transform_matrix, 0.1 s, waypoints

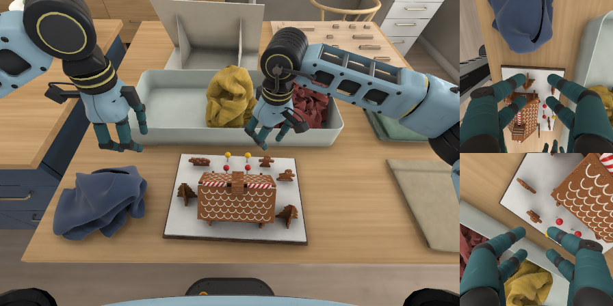R 469 -94 161, 3 -2 -100, -57 82 -3, 28, tips 19 -22 131, 19 22 131, -19 22 131, -19 -21 131. L 401 202 240, 0 0 -100, 100 0 0, 28, tips 18 22 131, 19 -22 131, -19 -22 131, -19 22 131. Base. Head 0 55. Camera 126 1 581, 57 0 -82, 0 -100 0
right matrix: -0.821 -0.570 0.026 0.469 -0.571 0.821 -0.019 -0.094 -0.011 -0.031 -0.999 0.161; gripper: 0.028; thumb: 0.019 -0.022 0.131; index: 0.019 0.022 0.131; middle: -0.019 0.022 0.131; ring: -0.019 -0.021 0.131
left matrix: -0.002 1.000 -0.003 0.401 1.000 0.002 -0.002 0.202 -0.002 -0.003 -1.000 0.240; gripper: 0.028; thumb: 0.018 0.022 0.131; index: 0.019 -0.022 0.131; middle: -0.019 -0.022 0.131; ring: -0.019 0.022 0.131
base: 0.000 0.000 0.000
head: 0.001 0.961

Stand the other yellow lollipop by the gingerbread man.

right matrix: -0.405 -0.914 0.012 0.430 -0.914 0.405 -0.006 -0.155 0.001 -0.014 -1.000 0.206; thumb: 0.019 -0.023 0.131; ring: -0.019 -0.022 0.131
left matrix: -0.002 1.000 -0.003 0.401 1.000 0.002 -0.001 0.202 -0.001 -0.003 -1.000 0.240; index: 0.019 -0.023 0.131; ring: -0.019 0.021 0.130
head: -0.012 0.961
